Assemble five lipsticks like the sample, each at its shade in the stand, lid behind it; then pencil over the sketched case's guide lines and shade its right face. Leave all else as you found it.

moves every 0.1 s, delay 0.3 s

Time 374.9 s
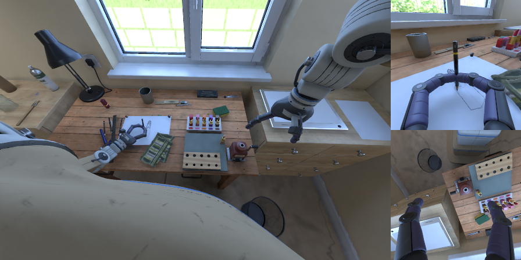C557 R564593308500600500407500537126t500426646i500574647e598512270 L423659360553517583585500447000t500509630i500494631e397595268

L501499496
L501499496
L500498496t500486490i500521485
L500499496
L500499496
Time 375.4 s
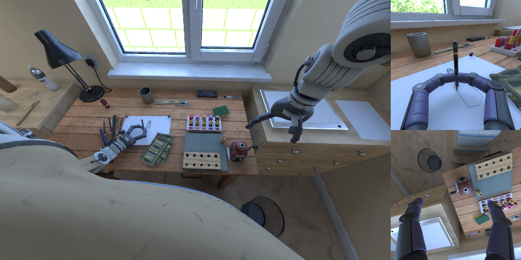C557 R564593308500600500407500537126t500426646i500574647e598513270 L423659358552517583585500447000t500509630i500494631e396595267

L501499496
L501499496
L501499496
L500498496
L500499496
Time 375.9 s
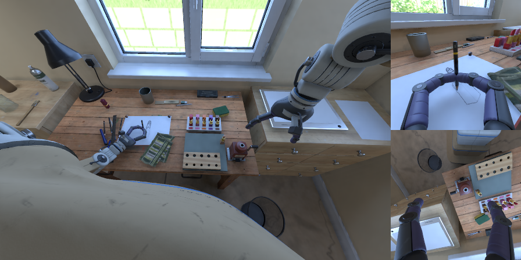C557 R564593308500600500407500537126t500426646i500574647e598512270 L423659357552517583585500447000t500509630i500494631e396595266

L500499496
hold
L501499496
L501499496
L500499496
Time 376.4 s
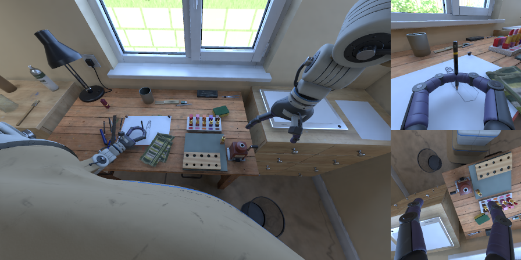C557 R564593308500600500407500537126t500426646i500574647e598513270 L423659356552517583585500447000t500509630i500494631e396595265

hold
hold
L501498498
hold
L501499499
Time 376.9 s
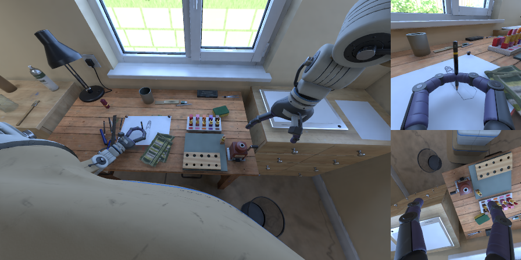C557 R564593308500600500407500537126t500426646i500574647e598513270 L423659355552517583585500447000t500509630i500494631e395595264

hold
hold
L500496498
L501494499
L505494503
L508496507
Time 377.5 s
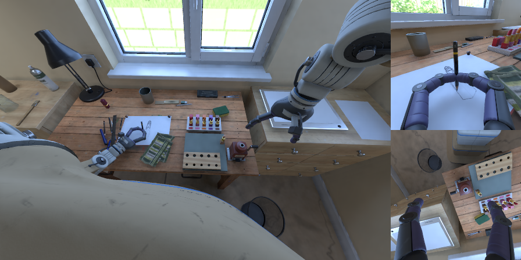C557 R564593308500600500407500537126t500426646i500574647e598513270 L423659355552517583585500447000t500509630i500494631e395595264

L510497509
L510498509
L509498509
L509498509
L509497509
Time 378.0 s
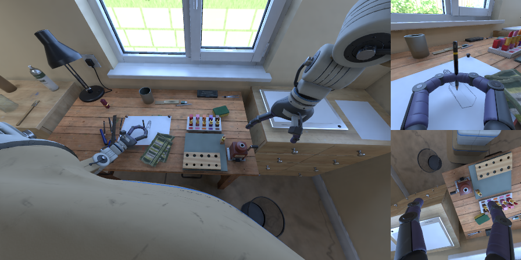C557 R564593308500600500407500537126t500426646i500574647e598513270 L426658357552517583585500447000t500509630i500494631e395595265

L509498508
L506499505
L503501501
hold
hold
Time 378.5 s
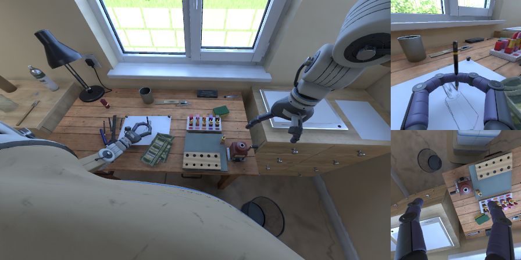C557 R564593308500600500407500537126t500426646i500574647e598512270 L431658363553517583585500447000t500509630i500494631e398596268

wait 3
L499498498
hold
L500498499
hold
hold
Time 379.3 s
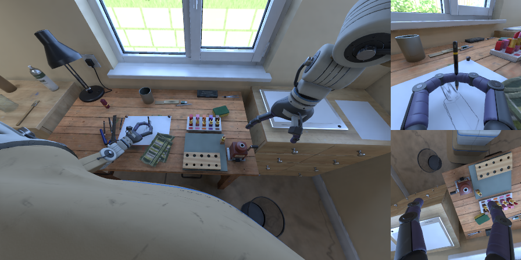C557 R564593308500600500407500537126t500426646i500574647e598512270 L431658363552517583585500447000t500509630i500494631e399597269

hold
hold
L501499498
L501500498
hold
hold
L500498498
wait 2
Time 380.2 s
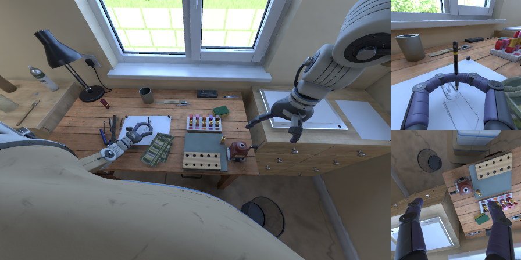C557 R564593308500600500407500537126t500426646i500574647e598512270 L431659363553517583585500447000t500509630i500494631e399597269

L501499499
hold
hold
hold
L500499499
hold
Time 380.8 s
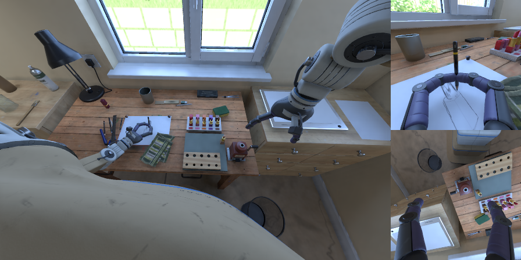C557 R564593308500600500407500537126t500426646i500574647e598512270 L431659363552517583585500447000t500509630i500494631e399597269

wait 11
L501499498
L502499497
hold
L502498497t500487491i500521484
L501499496
hold
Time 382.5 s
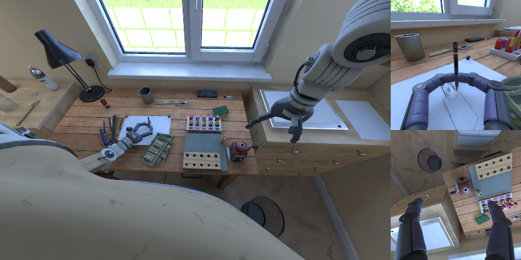C557 R564593308500600500407500537126t500426646i500574647e598512270 L431659363552517583585500447000t500509630i500494631e399597269

L501499497
L501499496
L500499496
L500499496
hold
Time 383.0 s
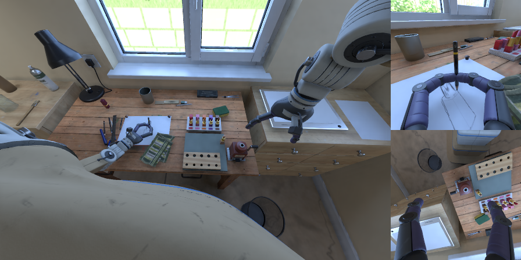C557 R564593308500600500407500537126t500426646i500574647e598512270 L431659362552517583585500447000t500509630i500494631e399597268

L499498497
L499499497
L499499497
L499499497
L498499498
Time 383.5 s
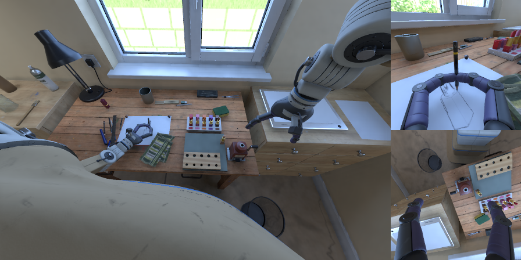C557 R564593308500600500407500537126t500426646i500574647e598512270 L431659361553517583585500447000t500509630i500494631e399597267

L498499498
L498499498
L498498498
L497499499
L498499499
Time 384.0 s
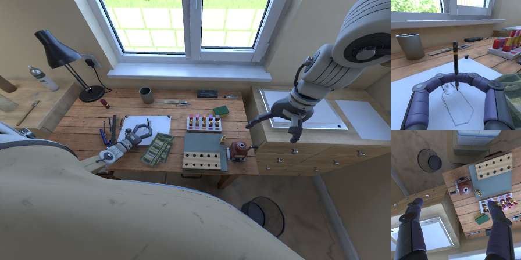C557 R564593308500600500407500537126t500426646i500574647e598512270 L431659360553517583585500447000t500509630i500494631e398597267

L498498499
L498498499
L498499499
hold
L499498498
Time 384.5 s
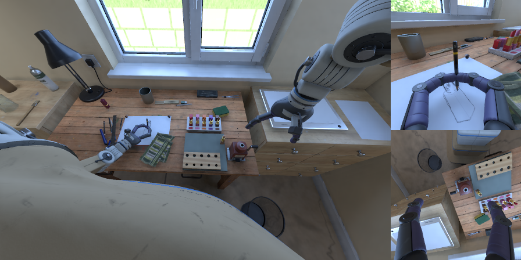C557 R564593308500600500407500537126t500426646i500574647e598512270 L429659360553517583585500447000t500509630i500494631e398596267

L498499498
L498499499
L498499499
L498499498
L498498498
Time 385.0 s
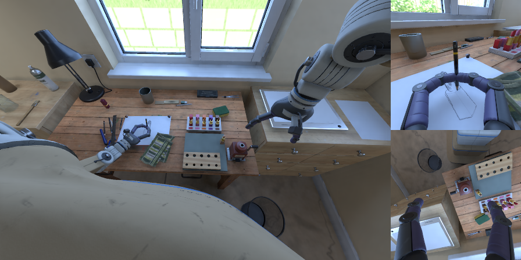C557 R564593308500600500407500537126t500426646i500574647e598512270 L428659360552517583585500447000t500509630i500494631e398596267

L498499497
hold
hold
hold
hold
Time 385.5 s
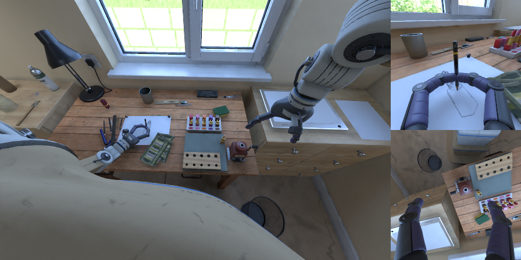C557 R564593308500600500407500537126t500426646i500574647e598512270 L427659359552517583585500447000t500509630i500494631e397596267

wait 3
L500499499
L499499499
L498499500
hold
L499499500
L498498499
L498499500
L498499500
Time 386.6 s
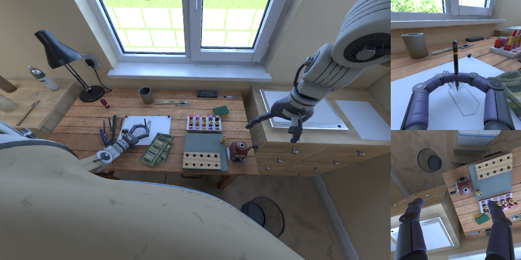C557 R564593308500600500407500537126t500426646i500574647e598512270 L426659360553517583585500447000t500509630i500494631e397596268

hold
L498498499
L498499500
L498499500
L499498500
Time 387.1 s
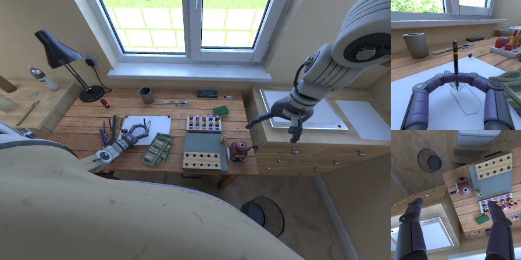C557 R564593308500600500407500537126t500426646i500574647e598512270 L426659360553517583585500447000t500509630i500494631e397596268

L498498500
hold
L499499500
L499499500
L498499499
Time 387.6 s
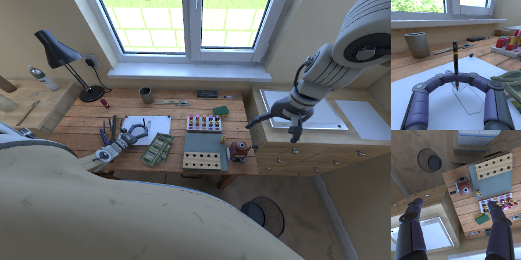C557 R564593309500600500407500537126t500426646i500574647e598513270 L424659360552517583585500447000t500509630i500494631e397596269

L498499500
L498499500
L499498500
L499499500
L499499501
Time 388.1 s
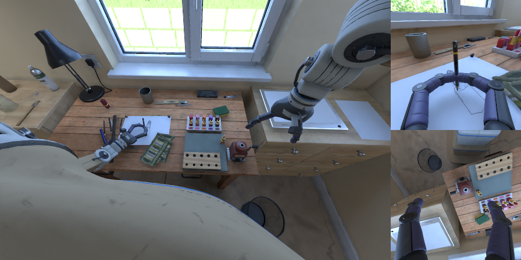C557 R564593308500600500407500537126t500426646i500574647e598512270 L424659361553517583585500447000t500509630i500494631e397596269

L500498501
L500498501
L500499501
hold
hold
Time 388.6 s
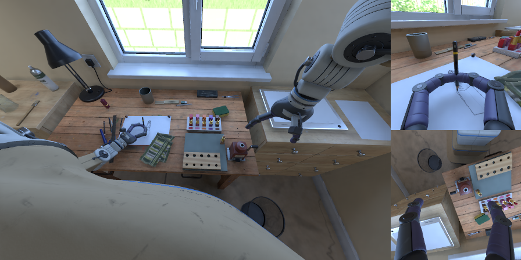C557 R564593309500600500407500537126t500426646i500574647e598513270 L423659362552517583585500447000t500509630i500494631e397596270

hold
hold
hold
L501496499
L501493498
L504494496
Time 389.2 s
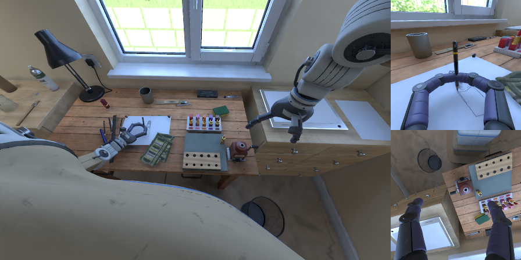C557 R564593309500600500407500537126t500426646i500574647e598513270 L423659362552517583585500447000t500509630i500494631e398596271

L509496493
L511497492
L510497493
L506499495
L502500497
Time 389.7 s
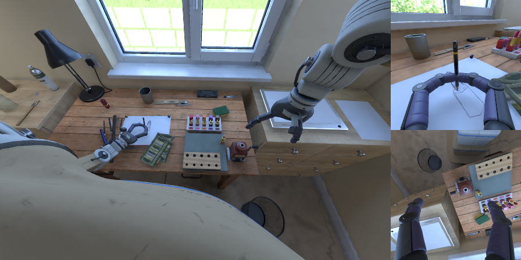C557 R564593308500600500407500537126t500426646i500574647e599512270 L425658360552518583585500447000t500509630i500494631e396595268

L501500499
hold
hold
hold
hold
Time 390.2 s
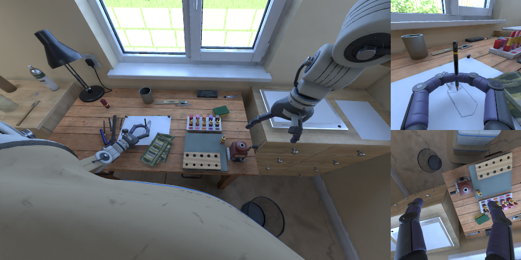C557 R564593308500600500407500537126t500426646i500574647e598512270 L427658359552517583585500447000t500509630i500494631e397596266

L500499499
L500500499
hold
L501499499
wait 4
L501499499
hold
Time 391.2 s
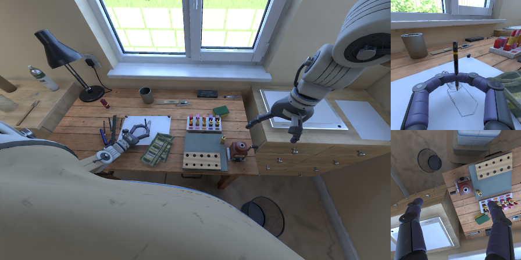C557 R564593308500600500407500537126t500426646i500574647e598512270 L427659359552517583585500447000t500509630i500494631e397596267

hold
hold
hold
L500499499
hold
L501498499
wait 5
L500498498
L500499498
hold
hold
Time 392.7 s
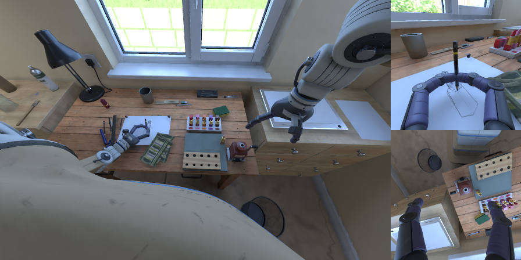C557 R564593308500600500407500537126t500426646i500574647e598513270 L427659359552517583585500447000t500509630i500494631e398596267

L500499497
L500500496
L500499496
L500499495
L500499495
L501499495
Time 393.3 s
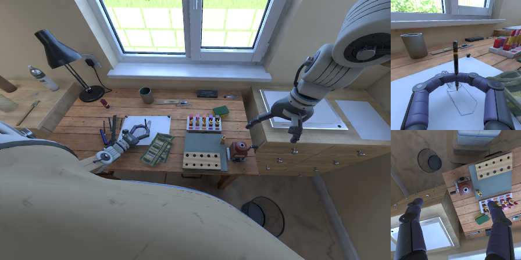C557 R564593308500600500407500537126t500426646i500574647e598512270 L427659359553517583585500447000t500509630i500494631e397596267

L501499496
L501499496
L500499495
L500499495
L500499495
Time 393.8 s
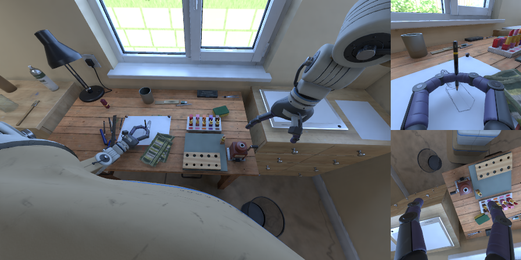C557 R564593308500600500407500537126t500426646i500574647e598513270 L427659357552517583585500447000t500509630i500494631e397596265

L501499495
L501499496
L500499496
L500499495
L500499495
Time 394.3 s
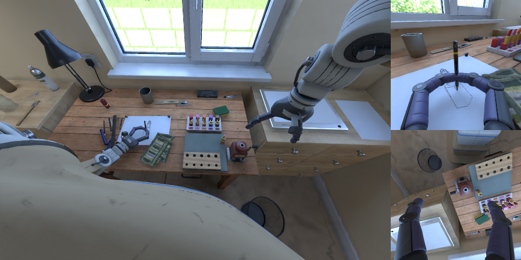C557 R564593308500600500407500537126t500426646i500574647e598512270 L427659356552517583585500447000t500509630i500494631e397596264

L501499496
L501499496
L500499495
L500499495
L500499496
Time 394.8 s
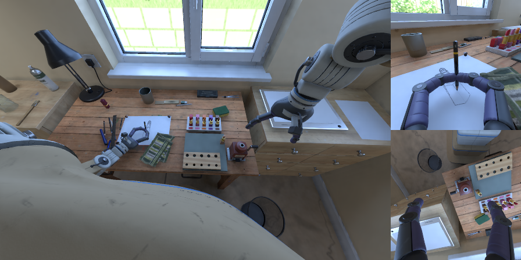C557 R564593308500600500407500537126t500426646i500574647e598513270 L427659355552517583585500447000t500509630i500494631e396596263

L500499496
L500499495
L500499495
L500498495
L500499496
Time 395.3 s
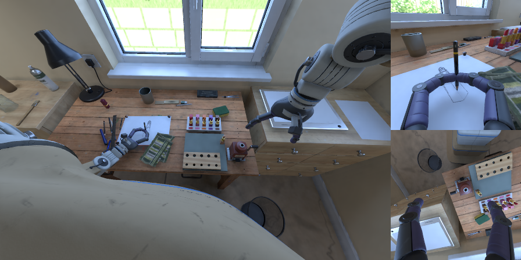C557 R564593308500600500407500537126t500426646i500574647e598513270 L427659353552517583585500447000t500509630i500494631e396595262

L500499496
L501499496
L501499496
L500499496
L500499495
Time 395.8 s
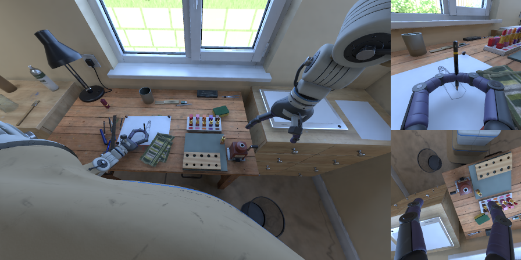C557 R564593308500600500407500537126t500426646i500574647e598513270 L427659351552517583585500447000t500509630i500494631e396595260

L500499495
L501499496
L501499496
L501499495
L500499495
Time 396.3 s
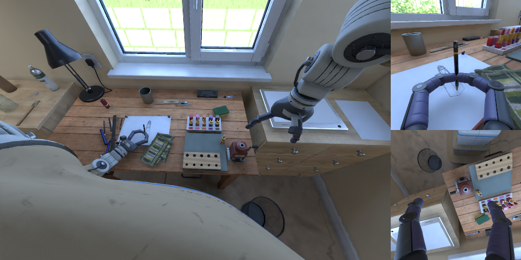C557 R564593308500600500407500537126t500426646i500574647e598513270 L427659350552517583585500447000t500509630i500494631e395595259

L500499496
L501499496
L501499495
L500499495
L500499496
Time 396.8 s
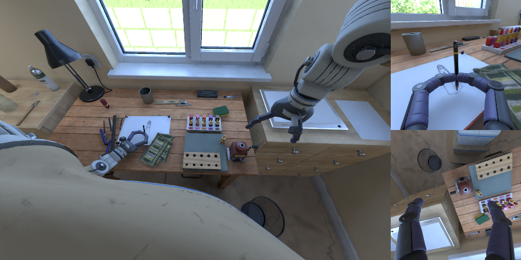C557 R564593308500600500407500537126t500426646i500574647e598513270 L427659348552517583585500447000t500509630i500494631e395595258

hold
hold
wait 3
L501496498
L502494498
L505494501
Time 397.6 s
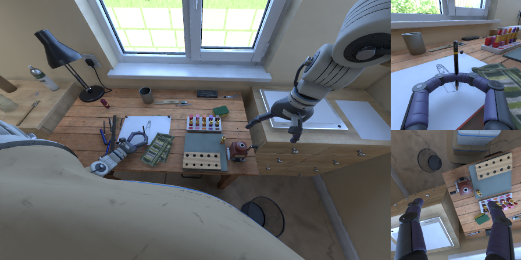C557 R564593309500600500407500537126t500426646i500574647e598513270 L427659347552517583585500447000t500509630i500494631e395595257

L508496504
L511497504
L510497503
L506499502
L502501500
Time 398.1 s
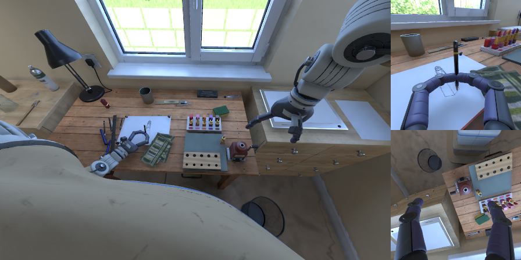C557 R564593309500600500407500537126t500426646i500574647e598513270 L429658348552517583585500447000t500509630i500494631e395594256

L501501499
hold
hold
hold
hold
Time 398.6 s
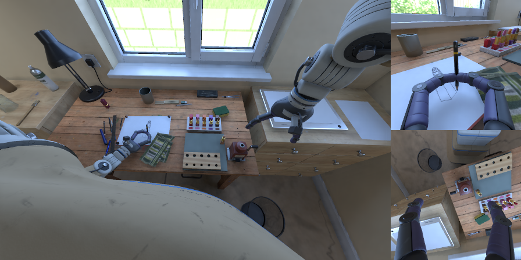C557 R564593308500600500407500537126t500426646i500574647e598513270 L431658349552517583585500447000t500509630i500494631e396595257

L500499499
hold
L500499499
L500499498
L500500498
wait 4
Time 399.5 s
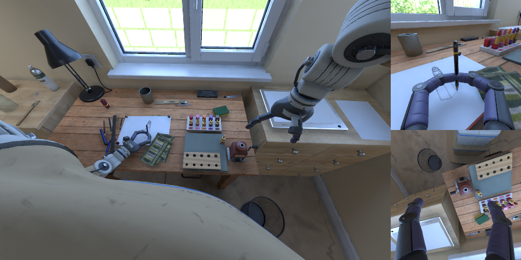C557 R564593308500600500407500537126t500426646i500574647e598513270 L431659349552517583585500447000t500509630i500494631e396596257

hold
hold
hold
hold
L500499499
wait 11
L500498499
L499499498
L498499498
L498499498
L498499498
L498499498
L498499498
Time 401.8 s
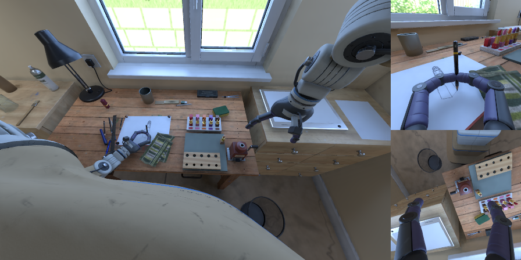C557 R564593309500600500407500537126t500426646i500574647e598513270 L431659349552517583585500447000t500509630i500494631e396596258

L498499497
hold
L498499498
L498498498
L498499498
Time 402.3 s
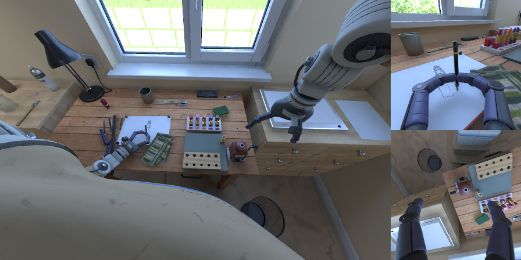C557 R564593309500600500407500537126t500426646i500574647e598513270 L429659348553517583585500447000t500509630i500494631e396595258

L499499498
L499499498
L498499498
L498499498
L498499497
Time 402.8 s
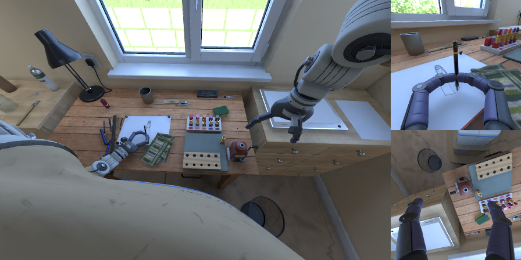C557 R564593309500600500407500537126t500426646i500574647e598513270 L429659348553517583585500447000t500509630i500494631e395595257

L498499497
L498499498
L498499498
L498499498
L498498498
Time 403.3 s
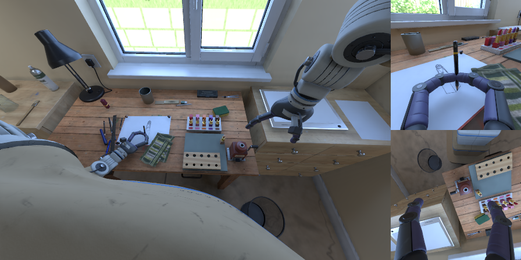C557 R564593309500600500407500537126t500426646i500574647e598513270 L428659347553517583585500447000t500509630i500494631e395595257

L499499498
hold
hold
hold
hold
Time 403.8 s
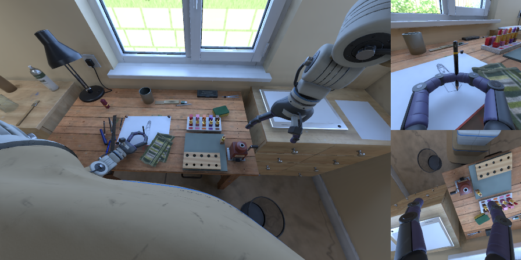C557 R564593309500600500407500537126t500426646i500574647e598513270 L427659347553517583585500447000t500509630i500494631e395595257

hold
L502499500
L503498500
L503498499
L502499499
L500499500
hold
L499499500
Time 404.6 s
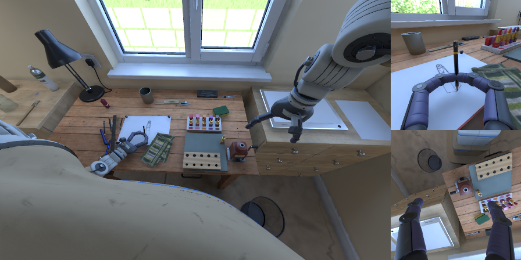C557 R564593309500600500407500537126t500426646i500574647e598513270 L427659347552518583585500447000t500509630i500494631e395595257

hold
L500498500
L502498499
L503499498
hold
